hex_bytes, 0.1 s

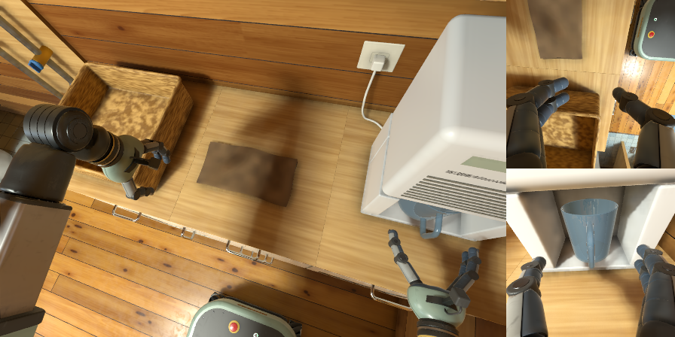R 278 608 47, 28 30 91, 96 0 -29, 126, tips 0 -73 146, 12 71 147, -12 71 147. L -304 514 206, 3 100 9, -29 9 -95, 60, tips 0 39 145, 12 -38 146, -12 -38 146. Camera 705, -14 92 37, 99 15 0

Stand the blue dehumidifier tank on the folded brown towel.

8328078A88007F280109E80080C7FC8007ED7FC8007F37FC800800800800800800850800800800800800800800800800
